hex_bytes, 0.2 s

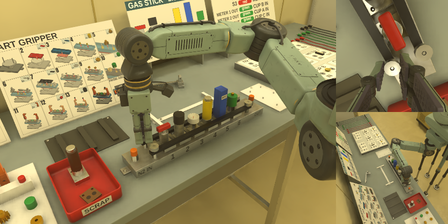R -83 451 586, 0 100 0, 12 0 -99, 23. Base. Camera 526, -2 55 84, 100 4 0

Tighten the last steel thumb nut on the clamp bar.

8067FD80080480ADC9DF1800800800
